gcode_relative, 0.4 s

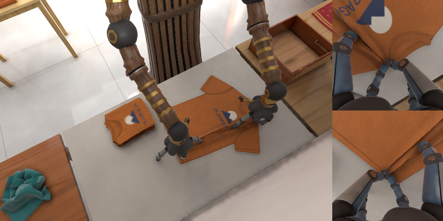R 681 -272 786, 0 0 -100, 100 2 0, 0, tips 0 -8 179, 115 0 177, 0 11 179, -116 0 177. L 671 162 787, 0 0 -100, -100 -3 0, 0, tips 0 9 179, 115 0 177, 0 -10 179, -115 0 177. Base. Camera 944 -360 1855, -42 9 -90, 35 93 -7

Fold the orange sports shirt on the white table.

T1 G91 G1 X0.7 Y0.7 Z25.4
T2 G91 G1 X0.7 Y0.4 Z25.1
